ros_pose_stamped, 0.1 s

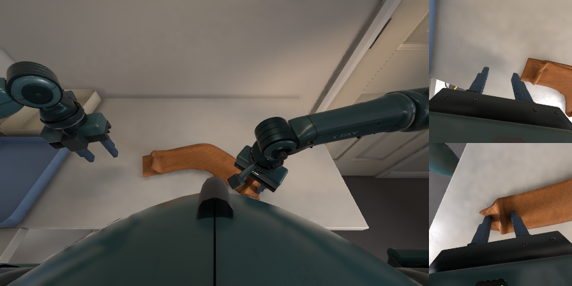R 301 -105 815, 2 2 -100, 63 78 3, 43. L 353 305 887, 0 0 -100, 26 -97 0, 50. Base. Head 0 52. Camera 104 0 1250, 62 0 -78, 0 -100 0
right_pose: {position: {x: 0.3007, y: -0.1055, z: 0.8154}, orientation: {x: 0.332, y: 0.943, z: 0.014, w: 0.008}}
right_gripper: {position: 0.0427}
left_pose: {position: {x: 0.3527, y: 0.3047, z: 0.8871}, orientation: {x: -0.992, y: -0.129, z: 0.000, w: 0.001}}
left_gripper: {position: 0.0502}
base: {forward: 0.0000, left: 0.0000, turn_left: 0.000}
head: {pan: 0.001, tilt: 0.900}

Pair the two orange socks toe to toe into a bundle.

right_pose: {position: {x: 0.3019, y: -0.1036, z: 0.8133}, orientation: {x: 0.332, y: 0.943, z: 0.013, w: 0.007}}
right_gripper: {position: 0.0366}
left_pose: {position: {x: 0.3529, y: 0.3048, z: 0.8870}, orientation: {x: -0.992, y: -0.129, z: 0.000, w: 0.001}}
base: {forward: -0.0002, left: 0.0000, turn_left: 0.000}
head: {pan: 0.003, tilt: 0.898}
